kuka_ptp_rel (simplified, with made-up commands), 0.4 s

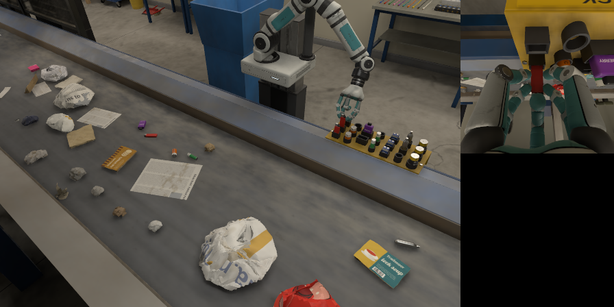R joints -94 37 102 -51 55 92, 183 550 219, 63 4 -78, 61 59 52, 30, tips 0 -31 147, 29 -10 147, 12 14 149, 13 -17 93, -17 -7 149. Torso joints 796. Base. Camera 1474 1055 1189, -53 -53 -66, -65 75 -8

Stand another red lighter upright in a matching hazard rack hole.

PTP_REL {A1 -0.02, A2 1.79, A3 -0.35, A4 -0.82, A5 -0.90, A6 1.41}
GRIP(15.9)
